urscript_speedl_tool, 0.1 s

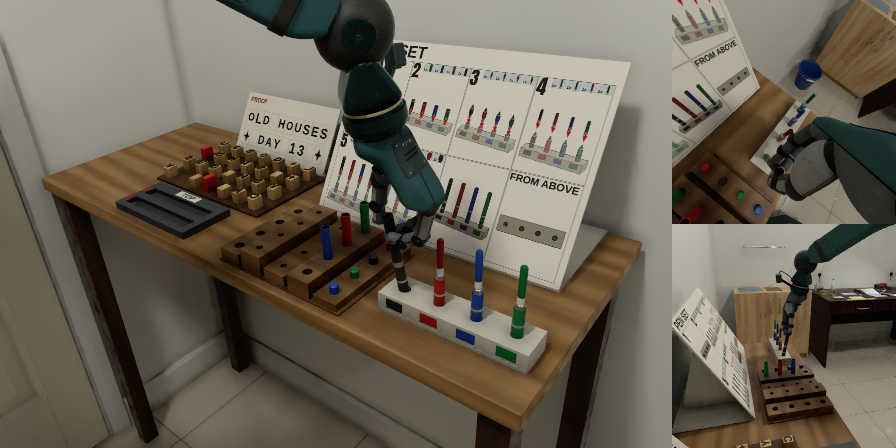R 43 329 585, -27 86 43, 69 49 -54, 12, tips 15 32 124, 24 58 125, 7 60 125. Camera 1257, -3 48 87, 100 7 0

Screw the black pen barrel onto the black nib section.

speedl(in_tool([0.000, 0.000, 0.000, 0.00, 0.00, 0.00]), a=5)
rq_move(255)
set_thumb([0.000, 0.000, 0.000])
set_index([0.000, 0.000, 0.000])
set_middle([0.000, 0.000, 0.000])
